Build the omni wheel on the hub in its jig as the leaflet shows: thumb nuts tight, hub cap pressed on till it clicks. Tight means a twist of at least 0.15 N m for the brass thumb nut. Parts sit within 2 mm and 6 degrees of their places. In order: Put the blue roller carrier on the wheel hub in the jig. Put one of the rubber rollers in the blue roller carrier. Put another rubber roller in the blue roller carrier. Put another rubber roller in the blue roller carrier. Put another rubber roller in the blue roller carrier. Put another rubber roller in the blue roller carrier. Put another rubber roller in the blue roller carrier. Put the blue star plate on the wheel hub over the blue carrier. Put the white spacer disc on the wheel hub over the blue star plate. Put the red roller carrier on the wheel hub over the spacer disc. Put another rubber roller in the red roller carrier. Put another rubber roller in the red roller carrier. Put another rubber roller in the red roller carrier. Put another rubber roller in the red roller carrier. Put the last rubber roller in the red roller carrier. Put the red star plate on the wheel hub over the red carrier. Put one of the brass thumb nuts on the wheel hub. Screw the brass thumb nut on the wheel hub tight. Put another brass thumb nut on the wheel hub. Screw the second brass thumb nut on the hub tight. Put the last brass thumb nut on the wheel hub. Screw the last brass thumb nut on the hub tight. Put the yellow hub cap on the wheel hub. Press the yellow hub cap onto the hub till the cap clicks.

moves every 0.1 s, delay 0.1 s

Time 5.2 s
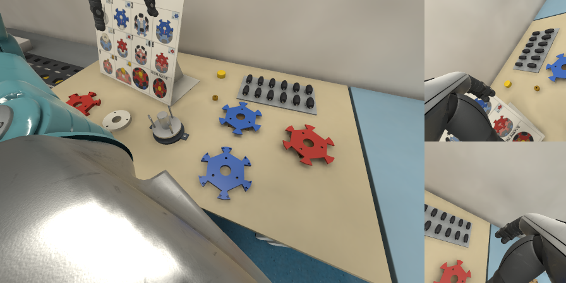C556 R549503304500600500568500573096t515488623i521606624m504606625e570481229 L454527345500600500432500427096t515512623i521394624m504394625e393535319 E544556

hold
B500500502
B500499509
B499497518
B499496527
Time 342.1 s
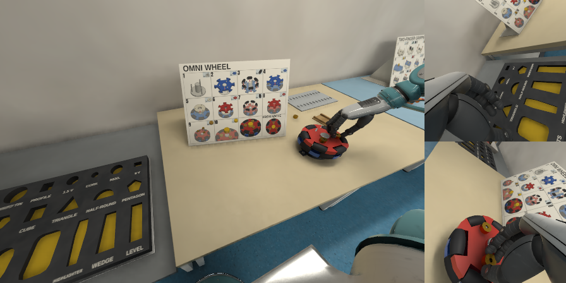C544 R608584346498600500405498532013t515533624i524562625m506560625e627552273 L391563254500600500479500402031t515476625i524430626m506430625e377556173 E477544

R499499499501554500500e502520461
R499500499501554500500
R498500500501554501500e500507478
R498500500501553501500
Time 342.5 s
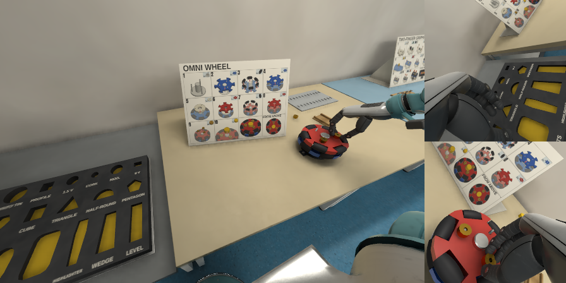C544 R609584345500600502446498584013t515533624i524562625m506560625e629560257 L391563254500600500479500402031t515476625i524430626m506430625e377556173 E477544

R498500501500553501500e501496503
R498500501500554500500
R499500501500554500500e500486529
R499500501500554500500
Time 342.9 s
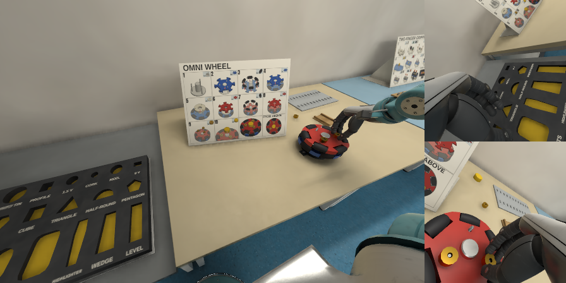C544 R608584345501600503529497596013t515533624i524562625m506560625e629558257 L391563254500600500479500402031t515476625i524430626m506430625e377556173 E477544

R499500501500554500500
R499500501500544499500
R500499501499526498500
R500499501499512499500
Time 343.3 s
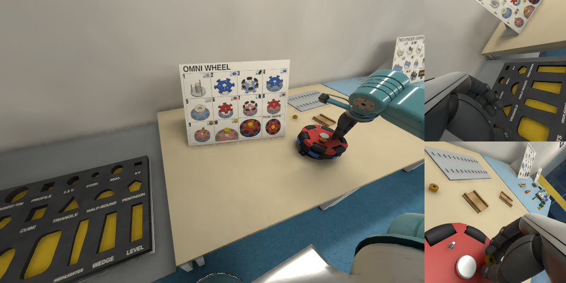C544 R608585346503600502585496553013t514533624i524562625m506560625e628550272 L391564254500600500479500402031t515476625i524430626m506430625e377556173 E477544

R500499501499506500500
R500499501499505500500
R500499500499505500500
R500500500499505500500
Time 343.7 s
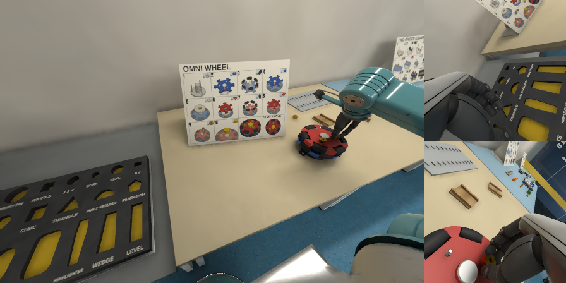C544 R608585346503600502591496542013t514533624i524562625m506560625e626548276 L391564254500600500479500402031t515476625i524430626m506430625e377556173 E477544

R500500500499505500500
R500499501499506499500t502507498i499498499m500495498
R500499501500506499500
R500499500500505500500
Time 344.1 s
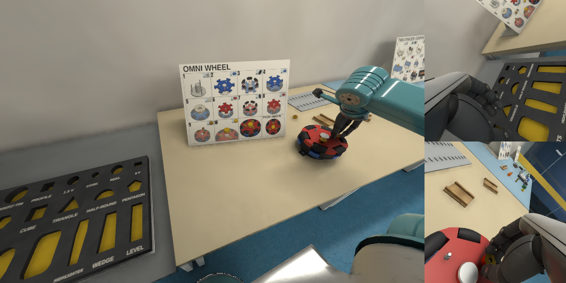C544 R608585346504600501594496534013t515533624i524562625m506560625e626547279 L391564254500600500479500402031t515476625i524430626m506430625e377556173 E477544

R500499500500505500500t502509497i500497499
R500499500500505500500t502510497
R500500500500505500500t501508498
R501499500500505500500
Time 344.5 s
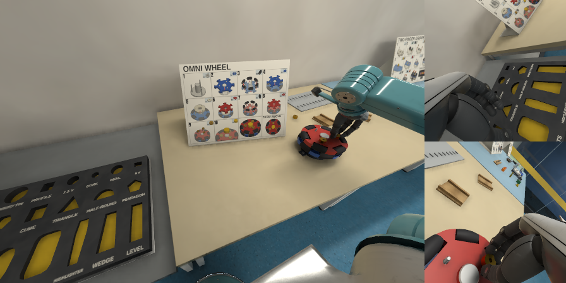C544 R608585346504600501596496527013t515533624i524562625m506560625e625546280 L391564254500600500479500402031t515476625i524430626m506430625e377556173 E477544

R501499500500506500500
R500499500500505500500t502508498i499498500
R500499500500505500500
R501499500500505500500
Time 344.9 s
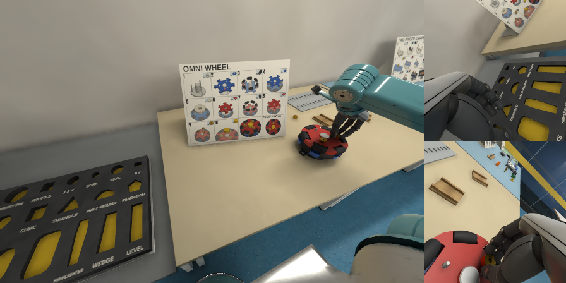C544 R608585346504600501598496520014t514532624i524562625m506560625e625545282 L391564254500600500479500402031t515476625i524430626m506430625e377556173 E477544

R501499501500505500500
R500500501500505500500t502510497i499497499
R500500500500505500500t502512497
R500500500500504500500t502513496i499496499m500494497
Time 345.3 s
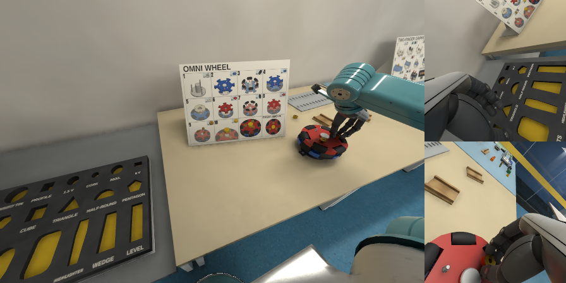C544 R608585346504600500599496514014t515532624i523562625m506560625e624543284 L391564254500600500479500402031t515476625i524430626m506430625e377556173 E477544

hold
hold
hold
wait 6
R500499501499501500500t501508497i500497499m500496498
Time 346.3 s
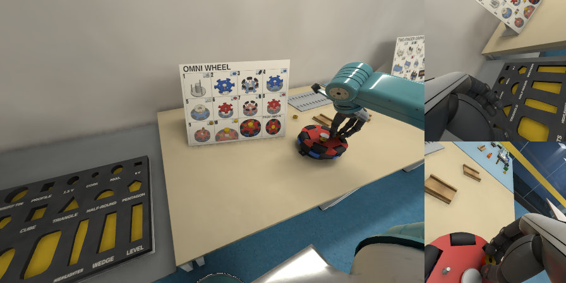C544 R608585346504600501599496510013t515533624i523562625m506560625e624542284 L391564254500600500479500402031t515476625i524430626m506430625e377556173 E477544

R500498501499497500500t500502500i500499500m500499500
R500497500499478500500t500499500i500501500m500501500
R500495500500457500500t500499500i500502500m500501500
R500495499501446500500t500499500i500502500m500502500e512446445
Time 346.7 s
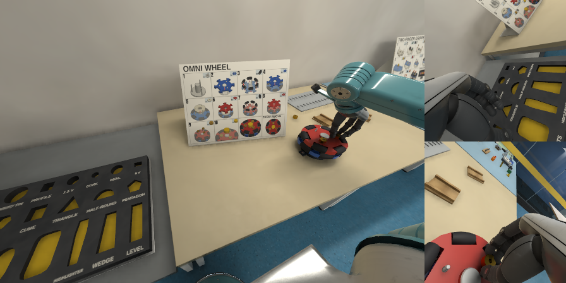C544 R608584346503600500598497521015t514531624i524562625m506561625e625542282 L391564254500600500479500402031t515476625i524430626m506430625e377556173 E477544

R500498499500443500500t500498500i500503500m500502500
R499498501500434500500t500496500i500504500m500506500
R496493501501425499500
R497492500502435500500m501505500
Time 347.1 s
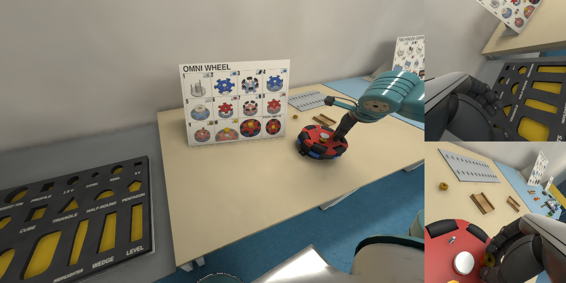C544 R609585345501600500564499576021t515528625i524566625m506563625e629529263 L391564254500600500479500402031t515476625i524430626m506430625e377556173 E477544

R501497501502453501500
R502501501500462502500
R503500501500463501500e505521497
R502499501501462501500e508534504
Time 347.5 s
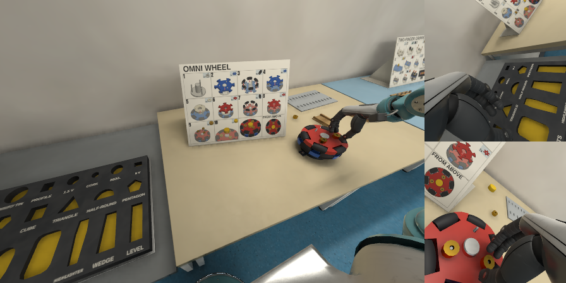C544 R608583345501600502492498600027t514526624i524567625m507568625e628521252 L391564254500600500479500402031t515476625i524430626m506430625e377556173 E477544

R500501501500460501500
R499501500499455500500
R499501500500449500500
R500499501500445500500
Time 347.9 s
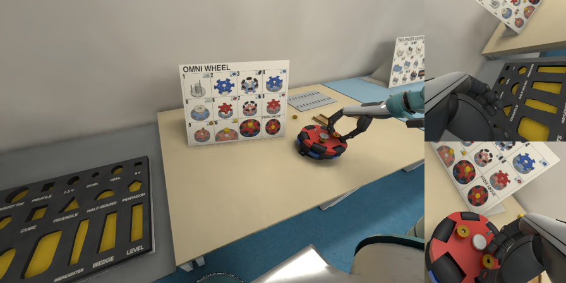C544 R608584346499600502439498579027t514526624i524567625m507568625e630534257 L391564254500600500479500402031t515476625i524430626m506430625e377557173 E477544

R501500501500444500500
R500500501499443500500
R499501501499445500500
R499501500499460500500
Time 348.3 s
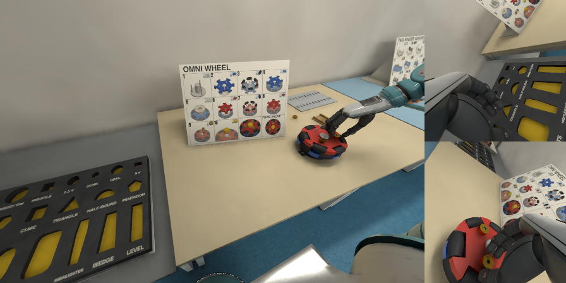C544 R609583346497600501403497522027t514526624i524567625m507568625e626539277 L391564254500600500479500402031t515476625i524430626m506430625e377557173 E477544

R500501500499477499500
R501500499499488498500
R500500500499490499500
R500501500499491499500
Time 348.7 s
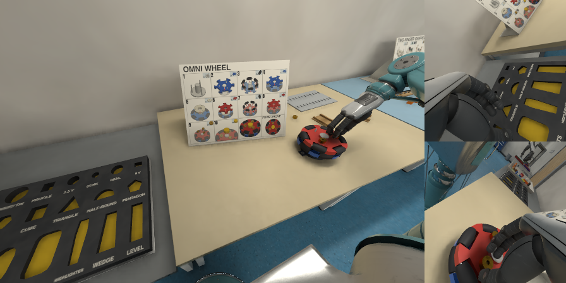C544 R608583346496600499404496471027t514526624i524567625m507568625e621542290 L391564254500600500479500402031t515476625i524430626m506430625e377557173 E477544

R500501500500491499500
R500500500500491500500
R500500500500490500500
R499501501500490500500
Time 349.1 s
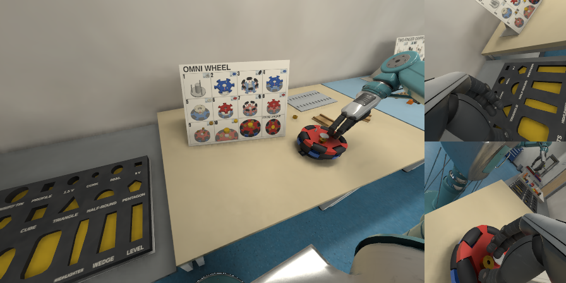C544 R608583346497600498409496459027t514526624i524567625m507568625e619542293 L391564254500600500479500402031t515476625i524430626m506430625e377557173 E477544

R499501501500490500500e495497508
R500500500500491500500
R500500500500490500500
R500502500500485500500
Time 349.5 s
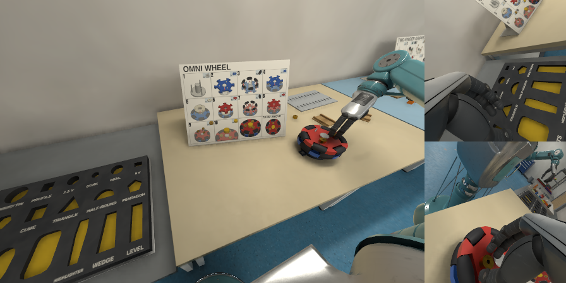C544 R608583346497600498416496446027t514526624i524567625m507568625e617541296 L391564254500600500479500402031t515476625i524430626m506430625e377556173 E477544

R501504500500479499500
R501503500500483499500
hold
R501501499
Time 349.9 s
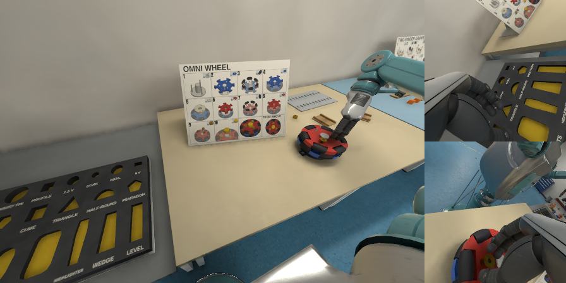C544 R608584347498600498431497428027t514526624i524567625m507568625e613535300 L391564254500600500479500402031t515476625i524430626m506430625e377556173 E477544

R501500499499500500500
hold
hold
hold
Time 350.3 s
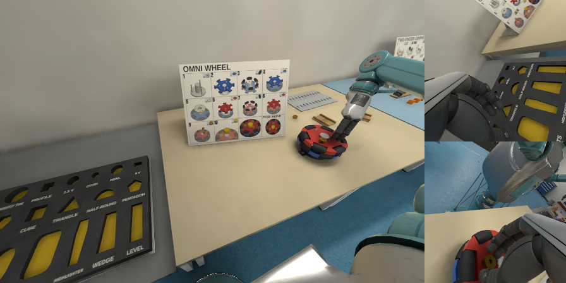C544 R608584346498600497432496427027t514526624i524567625m507568625e612534301 L391564254500600500479500402031t515476625i524430626m506430625e377556173 E477544

Rt501505500i500497500m500496500
Rt501506500i500496500m500495500
Rt501506500m500495500
Rt500504500i500496500m500495500
Rt500501500i500498500m500499500
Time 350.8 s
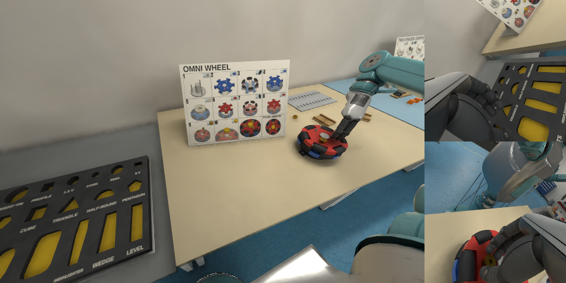C544 R608584346498600497432496427019t515530625i524565625m507564625e612534301 L391564254500600500479500402031t515476625i524430626m506430625e377556173 E477544

Rt500505498m500499499
Rt501509497i500498499m499497498
Rt501512497i499497499m499495498
R500500500500506500500t501508498i499498499m500497499
R499501500501525500500t501508498i499497499m500497499
R499501500501544500500
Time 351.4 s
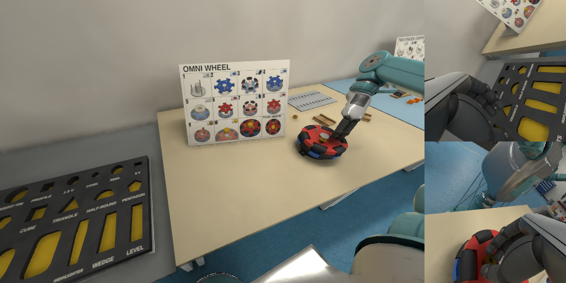C544 R608584346498600497430496429014t515533624i523563625m506562625e613534300 L391564254500600500479500402031t515476625i524430626m506430625e377556173 E477544

R500500499501552500500m500497499
R500500499501554500500t501509497i500496499m500496499
R499500500501554501500t501511497i500495499
R499500500500554501500t500509497
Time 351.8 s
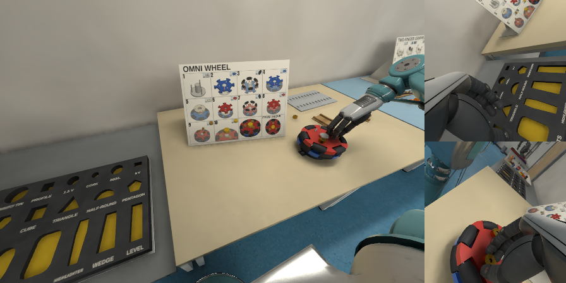C544 R608585346498600500401498489014t515533624i524563625m506562625e623544284 L391564254500600500479500402031t515476625i524430626m506430625e377556173 E477544

R499500500500554501500t501511497
R499500499500554501500t501512496
R499500500501554501500e503520460
R499500500501553501500
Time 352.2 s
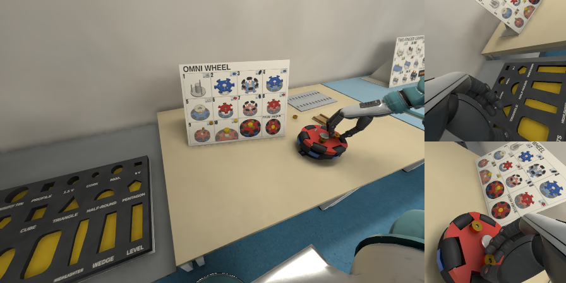C544 R608585346498600502421498562014t515533624i524562625m506561625e628557265 L391564254500600500479500402031t515476625i524430626m506430625e377556173 E477544

R499500500500553501500m500496498e500507475
R498500501500553501500
R498500501501554500500e501497499
R499500501500554500500
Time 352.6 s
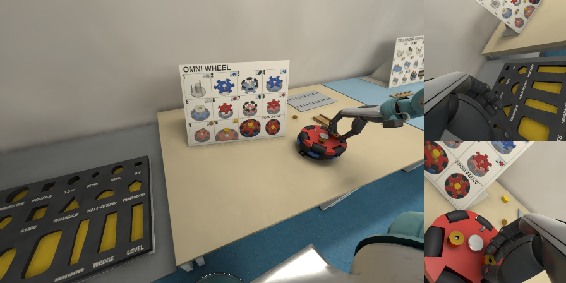C544 R608585346500600503486497599014t515533624i524562625m506561625e629561255 L391564254500600500479500402031t515476625i524430626m506430625e377557173 E477544

R499500502500554500500e501488526
R499500502500554500500
R499500501500554500500
R500500502500549499500
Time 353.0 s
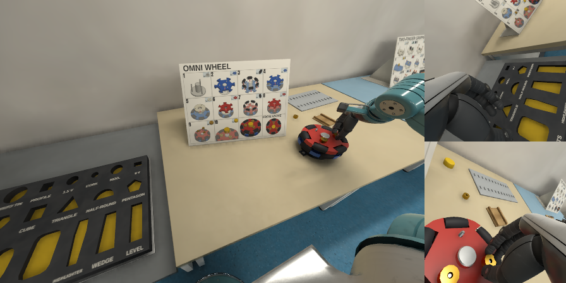C544 R608584346502600503558497581014t514533624i524562625m506561625e629555263 L391563254500600500479500402031t515476625i524430626m506430625e377556173 E477544

R500500501499532499500
R500500501499515499500t504512497i498495498
R501500501499507500500
R501500500499506500500
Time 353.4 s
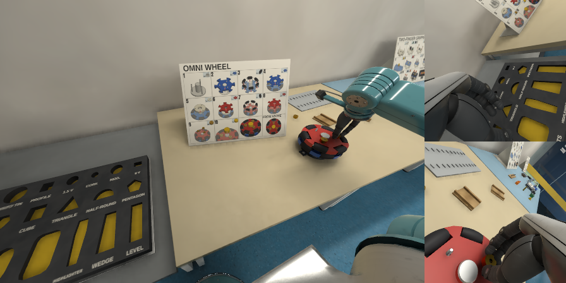C544 R608584346503600503589496546014t513533624i524562625m507562625e627548275 L391563254500600500479500402031t515476625i524430626m506430625e377556173 E477544

R500500500499506500500
R500500501499506500500
R500500501499505500500
R500500501499505500500
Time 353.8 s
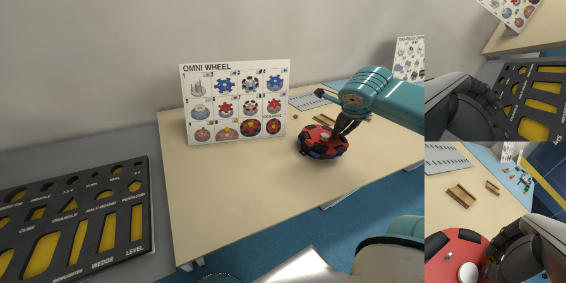C544 R608584346503600503592496538014t514533624i523562625m506561625e626547277 L391563254500600500479500402031t515476625i524430626m506430625e377556173 E477544

R500500501499506500500
R500500500499506500500
R500500500499506500500
R501500501499506500500
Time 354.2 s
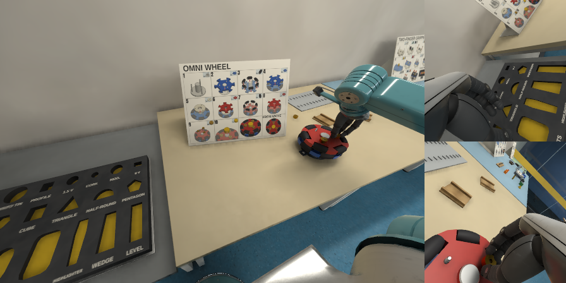C544 R608584346503600502595496530014t514533624i523562625m506561625e626546279 L391563254500600500479500402031t515476625i524430626m506430625e377556173 E477544

R501500501498506499500
R501500501499505499500
R501500500499505500500
R501500500499506500500
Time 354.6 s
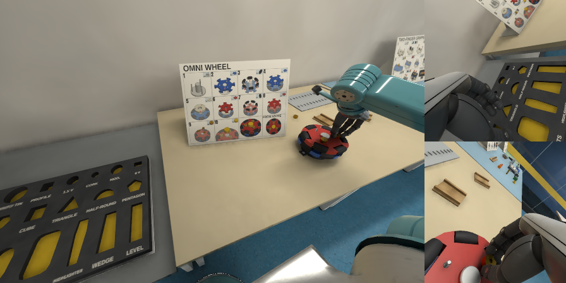C544 R608584346504600502597496523014t514533624i523562625m506561625e625545281 L391563254500600500479500402031t515476625i524430626m506430625e377556173 E477544

R501499500499506500500
R501499501499506500500
R501500501499506500500
R500500501499505500500
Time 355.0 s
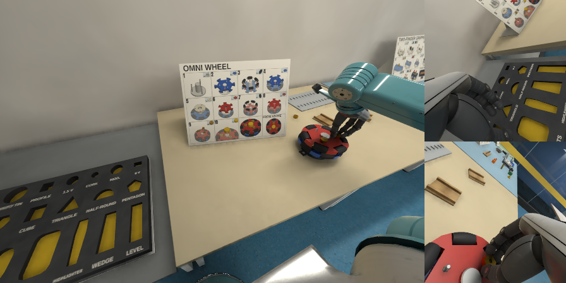C544 R608584346504600502599496515014t514532624i523562625m506561625e624544283 L391563254500600500479500402031t515476625i524430626m506430625e377556173 E477544

R500500501499503500500
R500500500
hold
hold
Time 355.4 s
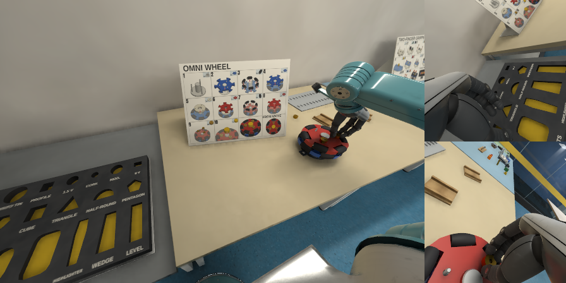C544 R608584346503600502599496510014t514533624i523562625m506561625e624542284 L391563254500600500479500402031t515476625i524430626m506430625e377556173 E477544

hold
hold
R500500500498501500500t503508498i500497499m500497499
R501499500497497500500t501502500i500499500m500499500
R501497500497478500500t500499500i500501500m500501500
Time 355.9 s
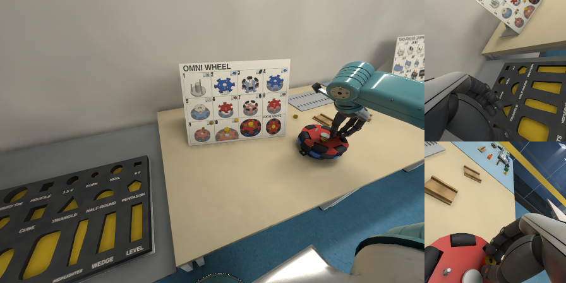C544 R608584346503600502599496510014t514533624i523562625m506561625e624542284 L391563254500600500479500402031t515476625i524430626m506430625e377556173 E477544

R501496500498457500500t500499500i500502500m500502500
R501497498499446501500t500498500i500502500m500502500e512447445
R501499498500443501500t500498500i500503500m500503500
R499498500500434500500t499497499i500503500m500503500
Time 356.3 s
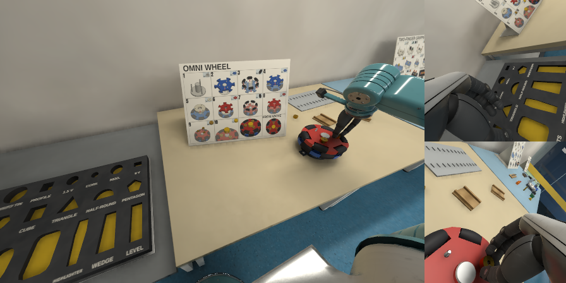C544 R608583346503600501586498550019t515530625i523564625m506563625e628540273 L391563254500600500479500402031t515476625i524430626m506430625e377556173 E477544

R497493500501426500500i500501500m500503500
R498493499501436500500t500497500m500503500
R501497501501453502500i500500501
R502501502500461502500i500501500
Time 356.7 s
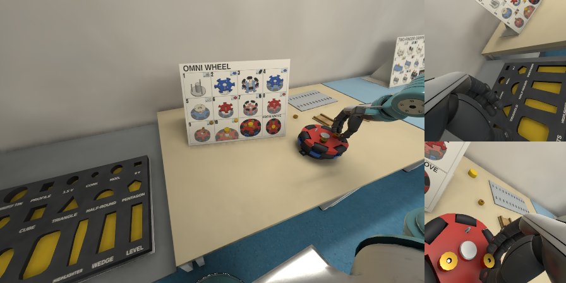C544 R608583345502600501518499598024t514527624i523566625m506566625e628521254 L391563254500600500479500402031t515476625i524430626m506430625e377556174 E477544

R503501501501462502500t501500500e506525499
R502500500501461501500i500501500m500500501e508535506
R500500501500459501500
R500501501500453501500
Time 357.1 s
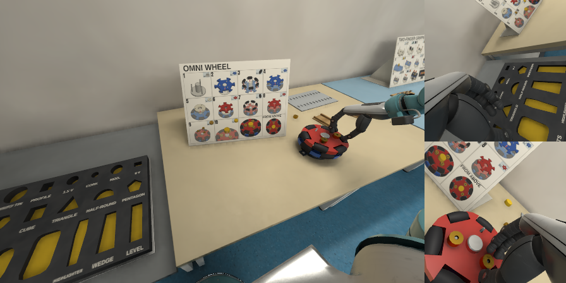C544 R609583346499600502464498593026t515526624i523567625m506568625e630530253 L391563254500600500479500402031t515476625i524430626m506430625e377556173 E477544

R500501501500448501500
R500500501500445500500
R500500501500443500500
R500500501499443500500
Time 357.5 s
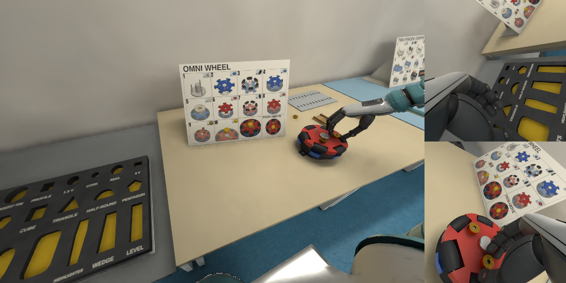C544 R609583346497600501412497547027t515526624i523567625m506567626e629538267 L391564254500600500479500402031t515476625i524430626m506430625e377556173 E477544

R500501500499447500500
R500501500499464500500
R500501500499481499500
R501501499499489499500
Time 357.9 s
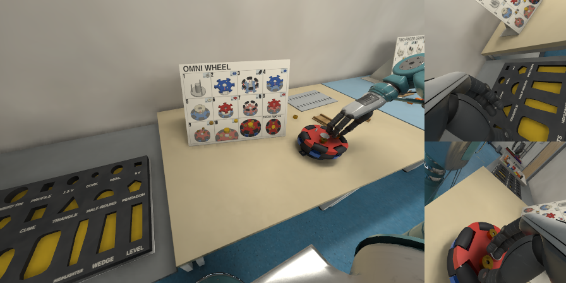C544 R608583346495600499402495479027t515526624i523567625m506567626e622541288 L391564254500600500479500402031t515476625i524430626m506430625e377556173 E477544

R500501499499491499500
R500501500500491499500
R500500500500491499500
R500500500500491500500
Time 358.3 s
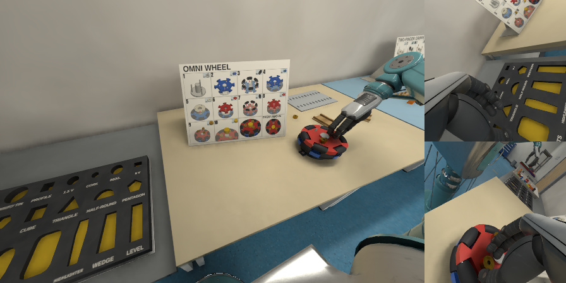C544 R608583346496600498407496465027t515526624i523567625m506567626e619542292 L391564254500600500479500402031t515476625i524430626m506430625e377556173 E477544

R500500501500491500500
R499501501500491500500
R499500500500491500500e496496508
R500500500500491500500
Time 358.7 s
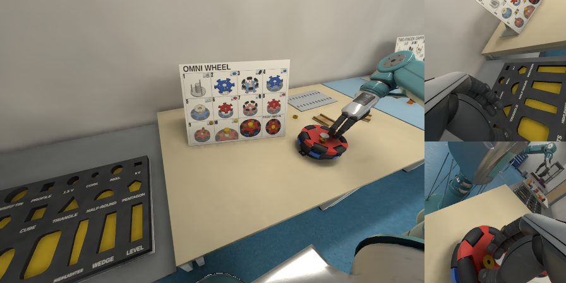C544 R608583346497600497412496453027t515526624i523567625m506567626e617543295 L391564254500600500479500402031t515476625i524430626m506430625e377556173 E477544

R500499500500491500500
R500502500499486500500e492484510
R501504500500479500500
R501503500500481499500
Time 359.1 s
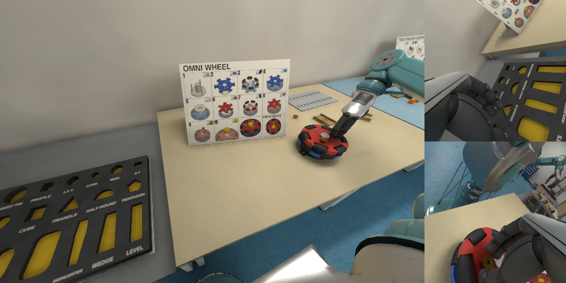C544 R608583346497600497420495440027t515526624i523567625m506567626e615537298 L391563254500600500479500402031t515476625i524430626m506430625e377556173 E477544

R501502499500490499500m500501500
R501502499
hold
hold
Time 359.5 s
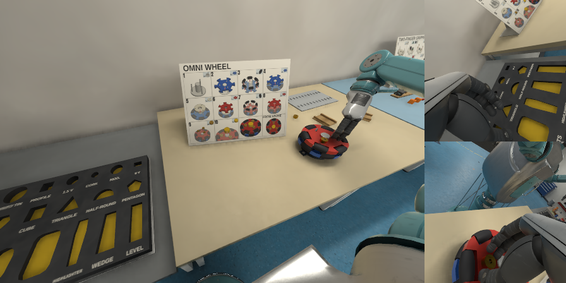C544 R608584346498600497432496427027t515526624i523567625m506567626e612533301 L391563254500600500479500402031t515476625i524430626m506430625e377556173 E477544

Rt500503500i500497500m500496500
Rt500505500i500495500m500495500
Rm500495500
Rt500504500i500495500m500495500
